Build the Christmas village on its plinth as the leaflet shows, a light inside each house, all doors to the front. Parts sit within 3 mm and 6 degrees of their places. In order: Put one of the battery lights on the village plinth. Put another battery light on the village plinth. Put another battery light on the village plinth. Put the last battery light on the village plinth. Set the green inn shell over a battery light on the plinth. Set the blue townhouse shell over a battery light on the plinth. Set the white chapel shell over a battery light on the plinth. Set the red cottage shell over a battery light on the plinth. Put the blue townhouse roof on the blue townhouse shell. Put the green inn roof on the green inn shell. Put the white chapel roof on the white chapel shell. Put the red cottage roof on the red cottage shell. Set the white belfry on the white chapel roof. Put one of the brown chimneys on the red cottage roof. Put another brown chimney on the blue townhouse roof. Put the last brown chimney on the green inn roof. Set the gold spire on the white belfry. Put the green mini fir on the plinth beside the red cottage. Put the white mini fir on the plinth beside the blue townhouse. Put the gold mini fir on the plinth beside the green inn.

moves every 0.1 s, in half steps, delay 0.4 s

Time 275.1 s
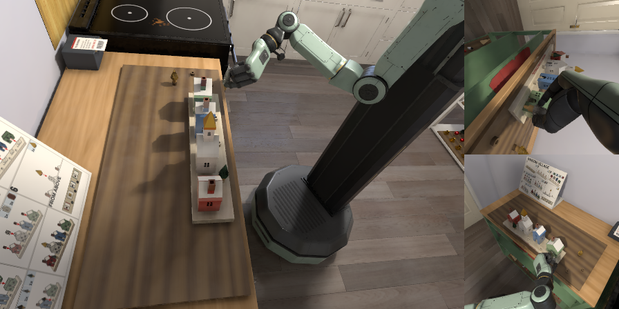C551 R520645442422562503499504400013t520532648i521574650m509554576r487552567e635620426

R511500408498492501500
R508502412498492500500
R503502415500492500500
R493502424500494502500
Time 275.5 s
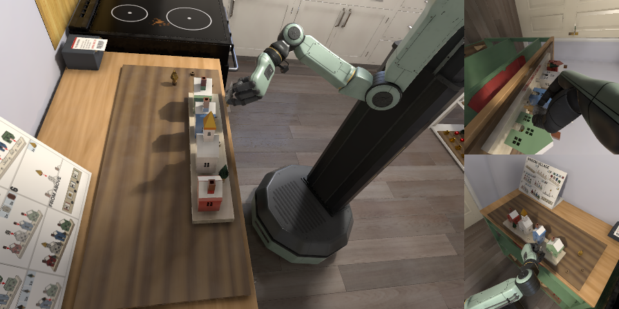C551 R523645420422562499504504400013t520532648i521574650m509554576r487552567e643620422

R481504438498496501500
R474504451
R472504461
R474504471
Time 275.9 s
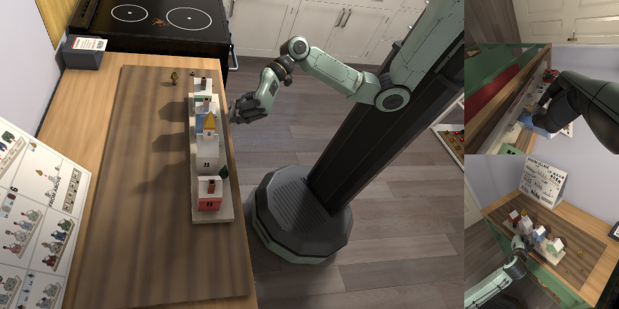C551 R524645401422562496509505401013t520532648i521574650m509554576r487552567e646620423

R478508481
R486510489
R493510496
R496506499
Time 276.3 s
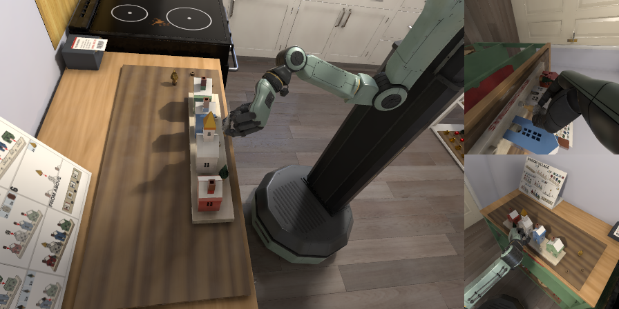C551 R519646390421562495510504401013t520532648i521574650m509554576r487552567e641620423

hold
hold
hold
R500502502
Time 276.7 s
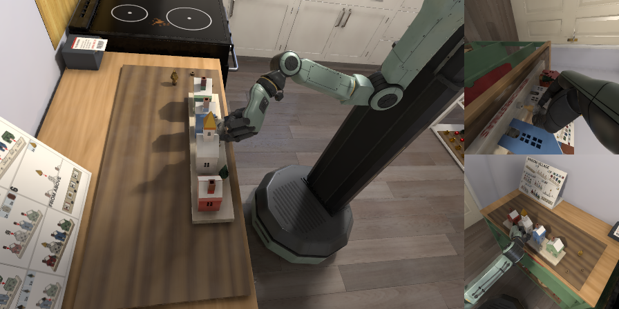C551 R516648388421562494510504401013t520532648i521574650m509554576r487552567e639620423

hold
R498502500
R499504498
R500504498
R500504500
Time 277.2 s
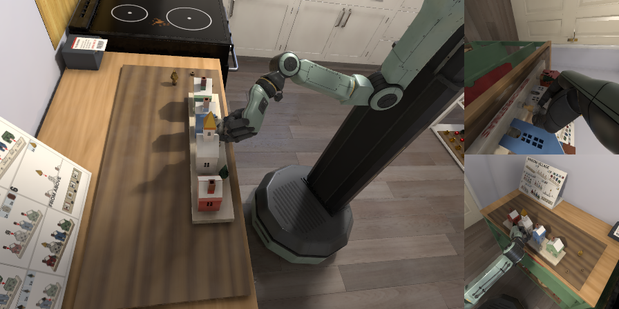C551 R516648388421561494510504401013t520532648i521574650m509554576r487552567e639620423

R500504500
R500504500
hold
R500502500
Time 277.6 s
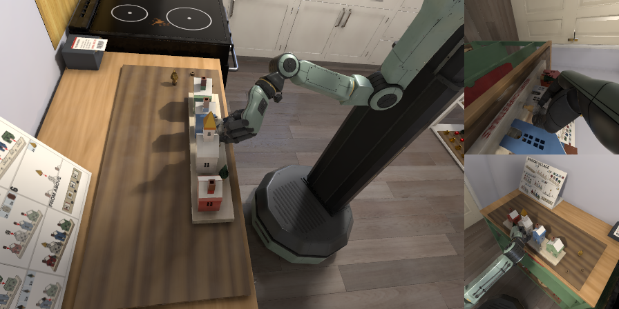C551 R516649388421561494510504401013t520532648i521574650m509554576r487552567e639620423

R500502500
R500504500
R500504500
R500506500
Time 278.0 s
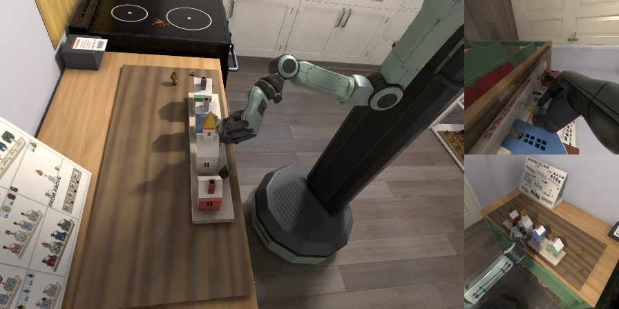C551 R516650388421561494510504401013t520532648i521574650m509554576r487552567e639620423

hold
R502504500
R502504500
R502504500
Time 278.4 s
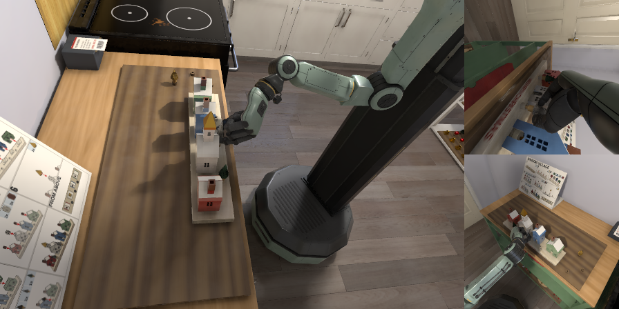C551 R516651388421561494510504401013t520532648i521574650m509554576r487552567e640620423

R502504500t499508498
R500506500
hold
R500502500
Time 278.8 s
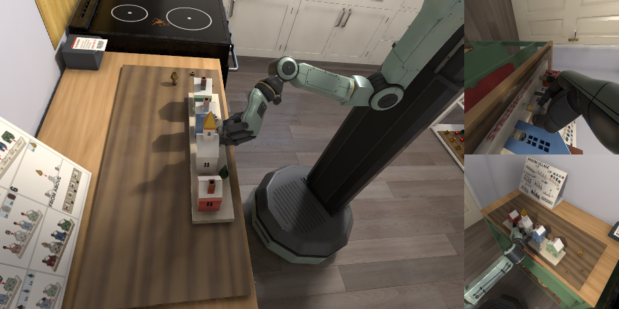C551 R516652388421561494510504401013t520532648i521574650m509554576r487552567e640620423

R500504500
R500506500
R500506502t502507499
R500500500
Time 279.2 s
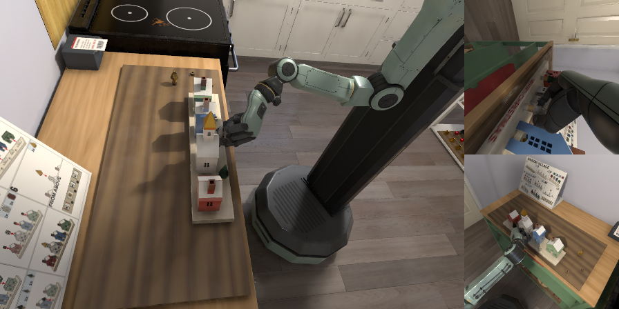C551 R516653388421561494510504401012t519533648i521575650m509554576r487552567e640620423

hold
hold
hold
hold
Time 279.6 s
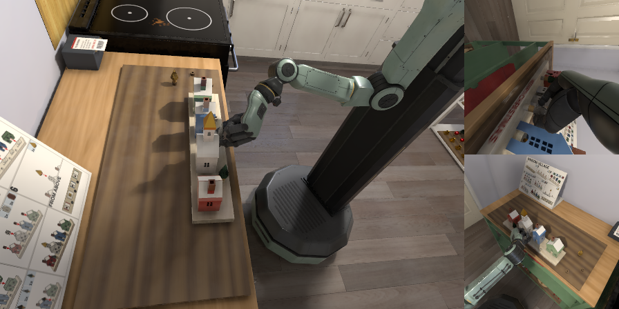C551 R516653388421561494510503401013t519533648i521575650m509554576r487552567e640620423

hold
Rt501504499i501496499
Rt500501500i500499500
R500500502t500499500i500501500
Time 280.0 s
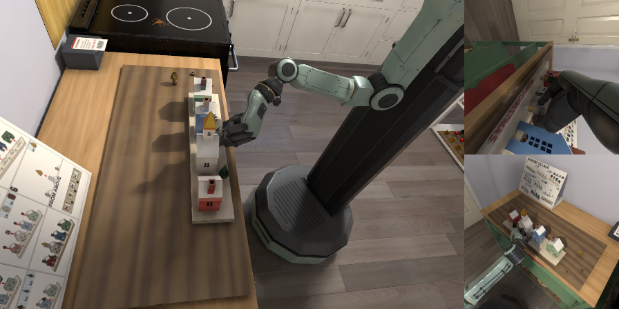C551 R516653388421561494510504401013t519533648i521575650m509554576r487552567e640620423

hold
Rt500499500i500501500
Rt500499500i500501500
Rt500495500i499504500
Rt501492500i499510500m500498504r500498505
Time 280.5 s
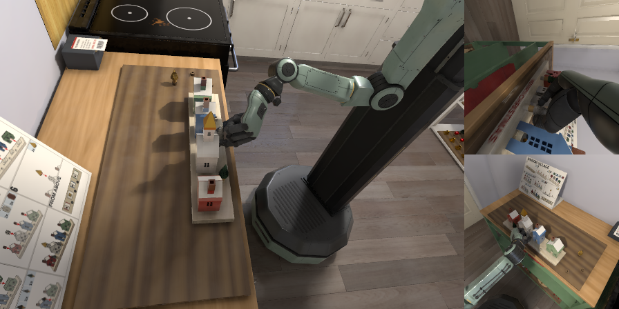C551 R516653388421561494510504401015t518532648i521576650m509554576r487552567e640620423

Rt501494500m500497506r500499506
Rt501498500m499499510r500499506
Rr500499506
Rt500501500m500501506r500499506
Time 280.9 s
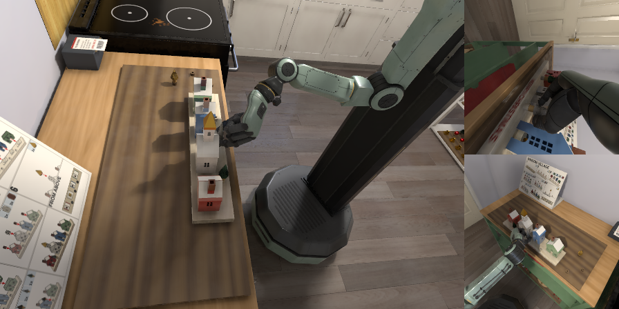C551 R516653388421561494510504401019t518528648i520579650m509554576r487551568e640620423

Rr500499504
Rm500501502r500499502
hold
R506496499m500500501
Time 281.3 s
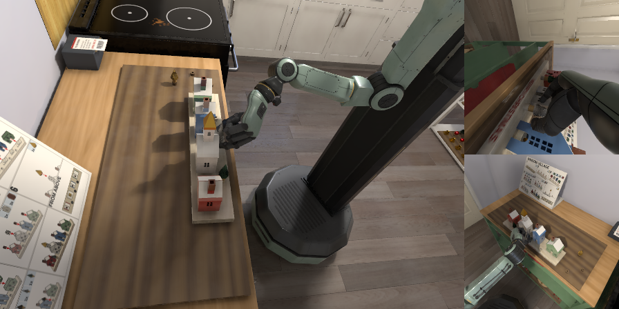C551 R516653388421561494510504401026t519525648i520587650m508552586r487549576e640620423

R514494501m500500501
R524490503
R532486505
R539480509
R536480523
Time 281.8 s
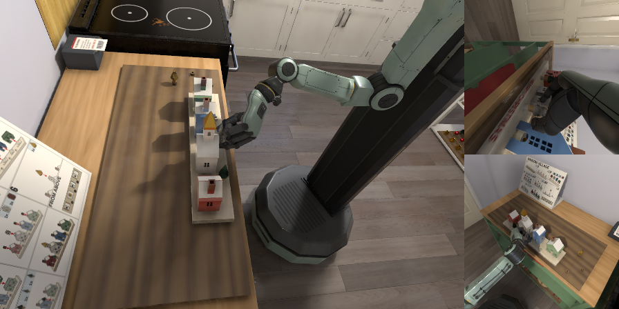C551 R517652388421561494510504401026t519525648i520587650m508552589r487548579e641620423

R522484546
R507490567
R494494581498502500500
R488496589
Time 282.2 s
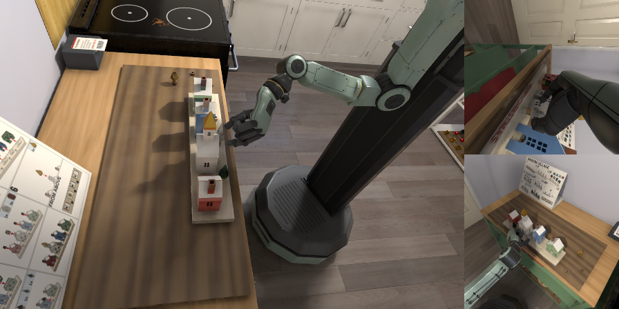C551 R524649390421561494510504401026t519525648i520587650m508552590r487548579e649620423

R488498596
R490498598500504498500
R489496600
R489494600500504500500
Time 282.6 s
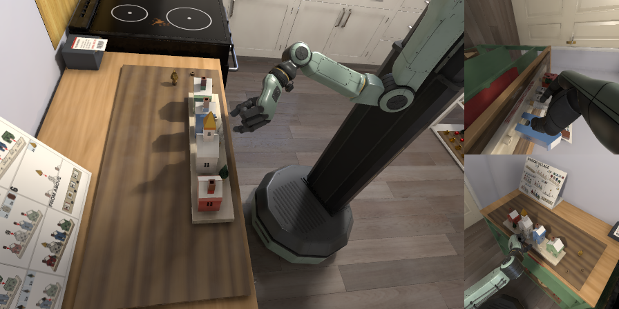C551 R526646405421561494510502401026t519525648i520587650m508552590r487548579e647620422

R489494602
R489494602500502498500
R492494605500504498500
R494494605
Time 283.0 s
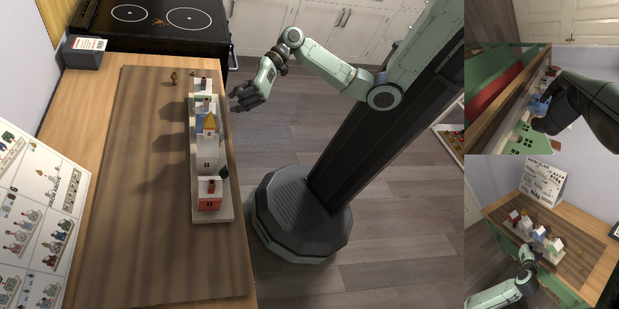C551 R524645427421561494509502400026t519525648i520587650m508552590r487548579e638620425

R492494605500504500500
R480496596
R460502577499502498500
R435506549500504498500
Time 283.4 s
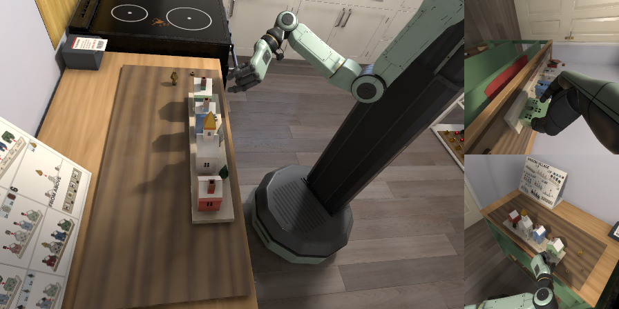C551 R522644449421561495507501400026t519525648i520587650m508552590r487548579e628619433

R416510516
R410512491502504499500
R410514481
R416514481500502500500
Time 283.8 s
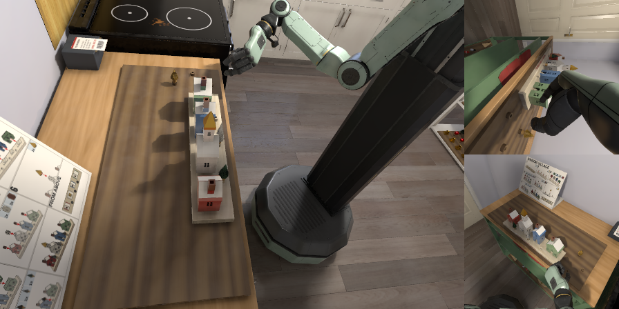C551 R516644468421561495506499400026t519525648i520587650m508552590r487548579e617615445

R424512484500502502500
R433514489
R446518494502502500500
R458522496
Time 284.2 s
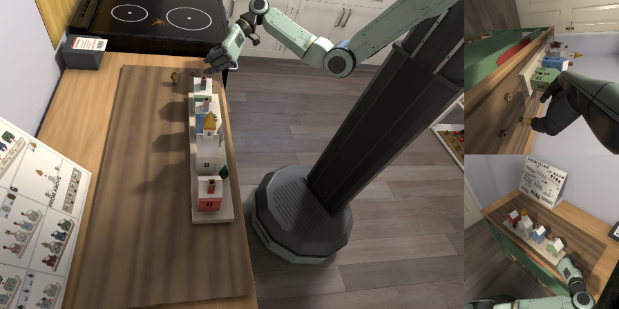C551 R496647467422562497504500400026t519525648i520587650m508552590r487548579e604610449

R468522497500502500500
R476518497
R484512498
R492506498
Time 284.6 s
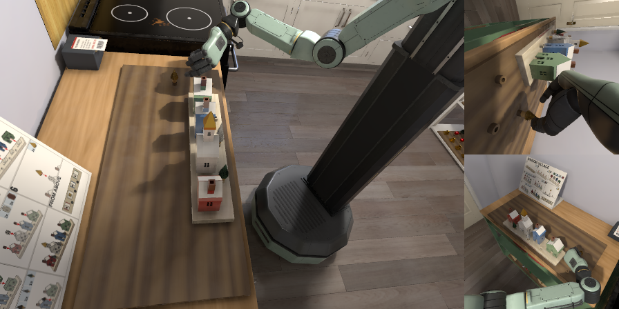C551 R482651465421562498503500400026t519525648i520587650m508552590r487548579e595604452

R499502498
hold
hold
hold
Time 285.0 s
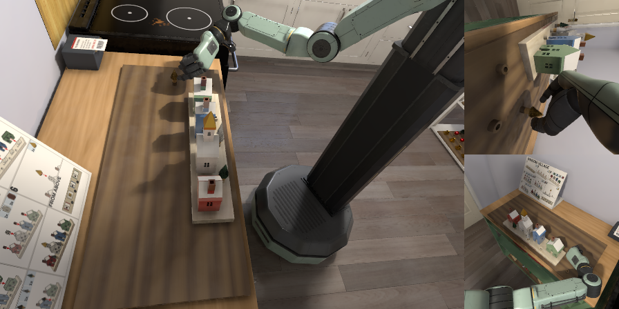C551 R477654465421562498502500400026t519525648i520587650m508552590r487548579e591602453

R498502501
R498504501
R494506501
R492508500500500502500
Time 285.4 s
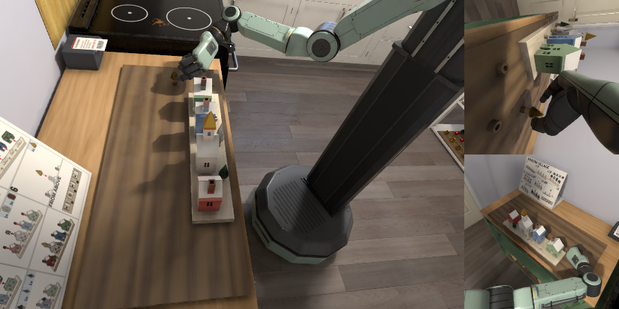C551 R477655464421562498502500400026t519525648i520587650m508552590r487548579e591602453

R490508498
R490508498
R490508498
R490508500
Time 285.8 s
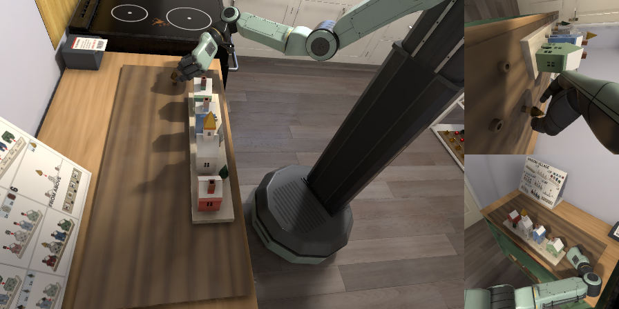C551 R476656465421561498502500400026t519525648i520587650m508552590r487548579e590601453

R492506500
R494506501
R494506499
hold
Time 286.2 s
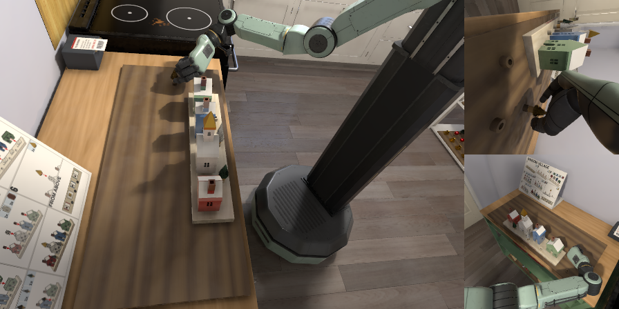C551 R474658464421561498502499400026t519525648i520587650m508552590r487548579e587599454

R498500500
hold
hold
Rt500501500i500497500
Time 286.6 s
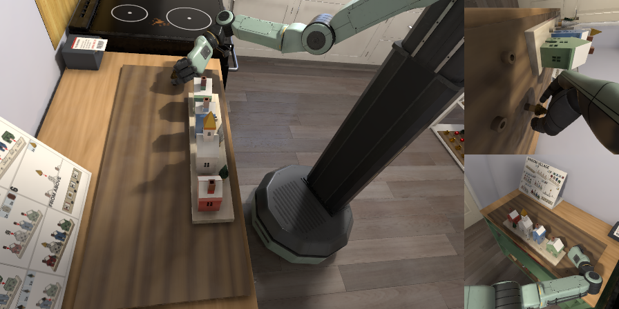C551 R472659464421561498502499400026t519525648i520587650m508552590r487548579e586598455

Rt500504500i500494500
Rt500504500i500494500
Rt500504500i500494500
Rt500503500i501494500
Rt500503500i501493500
Rt500504500i501493500
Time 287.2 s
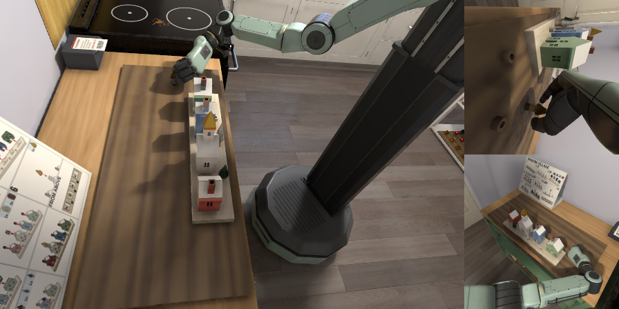C551 R472659464421561498502499400022t519527648i520583650m508552590r487548579e585598455

Rt500504500i501494500
Rt500501500i500497499
Rt500505499i501493498m500500498r500501498
Rt501506498i501492497m500499496r500500496
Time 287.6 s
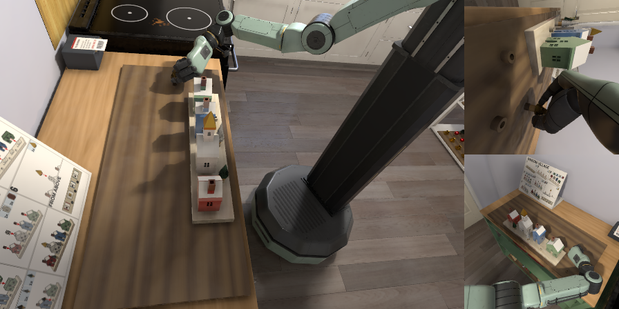C551 R472659464421561498502499400014t520531649i521576651m508552590r487548579e585598455

Rt500509498i501491498
Rm500500496r500500497
Rm500500496r500500497
Rt501508499m500500496r500500497
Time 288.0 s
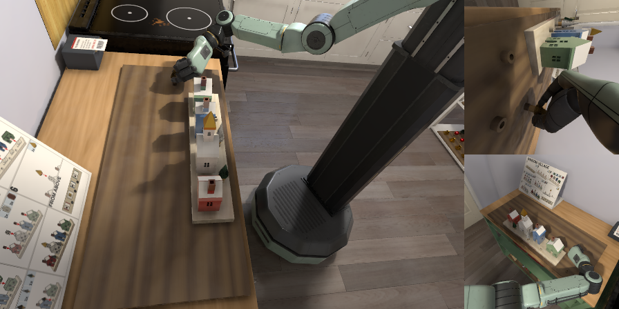C551 R472659464421561498502499400013t520532649i521574650m508553589r487549578e585598455

R501498502m500500496r500501497
R501494502i501491497m500500496r500501497
R500492500m500500496r500501497
R500488500
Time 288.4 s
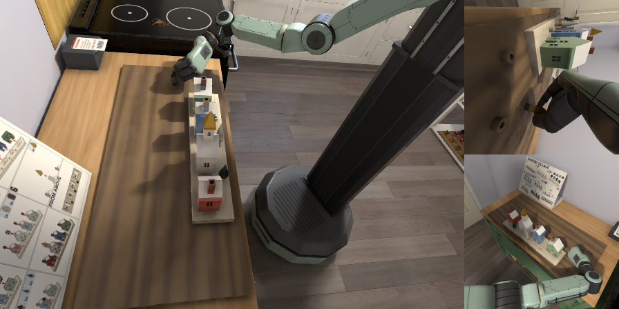C551 R472659464421561498502499400012t519532648i521574651m508552583r487548574e585598455

R500486500m500501497r500501498
R502484500
R502482500
R502484500m500501499r500501499
